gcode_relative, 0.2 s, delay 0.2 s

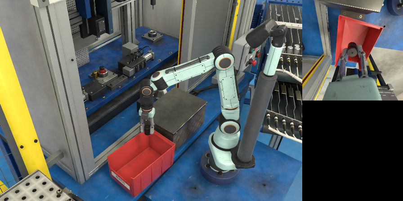R 317 -20 199, -1 0 -100, -93 36 1, 25. Camera 391 811 1017, -8 -77 -63, -99 10 0

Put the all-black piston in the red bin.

G91 G1 X8.1 Y11.8 Z-40.6 A-0.1 B-0.1 C7.0 S16.3
